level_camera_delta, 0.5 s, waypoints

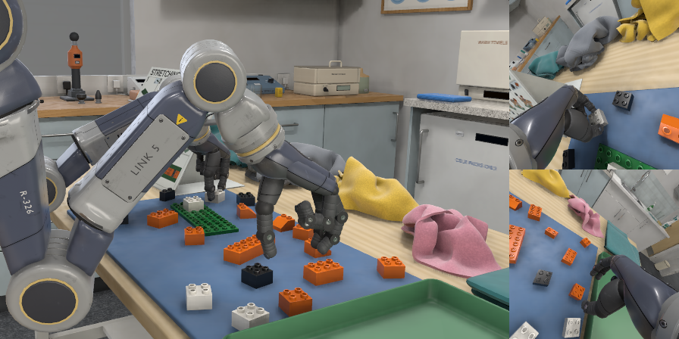R 56 240 670, 0 100 0, 92 0 38, 52, tips 15 13 124, 24 80 125, 6 80 125, -10 40 66, -21 39 60. L -75 309 1176, 1 100 0, -41 0 -91, 11, tips 15 -28 125, 15 -63 126, 7 -45 69, -10 -40 61, -22 -40 55. Base. Camera 338, 0 22 98, 100 -2 0

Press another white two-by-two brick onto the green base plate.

R500500500500500500501t500500500i500500500m500499500r500500500l501500500 L499474491500501500489t501485496i502512497m500500494r499499496l500499497 B500500500
